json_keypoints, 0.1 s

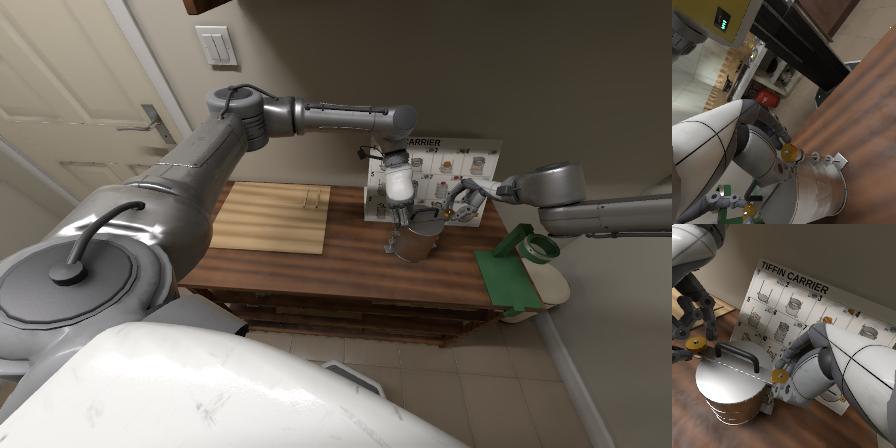R 660 -84 175, -19 29 -94, 85 53 -1, 20, tips 16 32 134, 26 68 135, 7 68 135, -11 47 60. L 576 45 175, 12 -32 -94, 93 36 0, 31, tips 15 -27 134, 25 -75 135, 6 -73 135, -11 -46 62. Base. Head 25 51. Camera 126 32 657, 57 27 -78, 43 -90 0
{"right": {"points": [682.1, -118.7, 287.6, 642.8, -94.8, 174.9, 676.4, -73.6, 174.7], "thumb": [15.5, 31.9, 134.0], "index": [25.7, 68.2, 135.3], "middle": [7.2, 67.6, 135.1], "ring": [-10.7, 47.1, 60.0]}, "left": {"points": [562.2, 83.1, 288.3, 600.2, 54.4, 175.3, 552.7, 35.9, 175.5], "thumb": [14.7, -26.8, 133.6], "index": [24.9, -74.7, 135.4], "middle": [5.6, -73.3, 135.4], "ring": [-10.7, -46.1, 61.9]}, "base": [0.0, 0.0, 0.000], "head": [0.440, 0.890]}

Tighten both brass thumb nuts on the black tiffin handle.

{"right": {"points": [682.0, -118.5, 287.7, 649.0, -90.6, 175.1, 669.8, -77.5, 174.9], "thumb": [16.5, 52.9, 127.0], "index": [23.3, 53.9, 130.3], "middle": [7.0, 60.6, 132.8], "ring": [-10.6, 46.5, 60.1]}, "left": {"points": [549.5, 76.6, 288.4, 598.4, 64.4, 175.4, 552.0, 26.1, 175.5], "thumb": [14.0, -21.4, 133.8], "index": [25.0, -78.8, 135.0], "middle": [6.6, -78.7, 135.3], "ring": [-10.7, -43.5, 69.0]}, "base": [-0.1, -0.1, 0.000]}
